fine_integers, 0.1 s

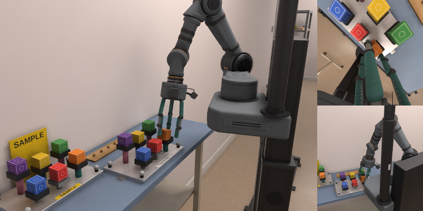R 315 85 102, 6 23 -97, 96 -26 0, 60. Base. Camera 46 1133 543, 27 -92 -29, -96 -28 0
31545,8541,10243,-23717,-18114,-2855,6011,0,0,0

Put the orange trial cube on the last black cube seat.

31470,8579,10230,-23721,-18108,-2856,5214,4,6,0
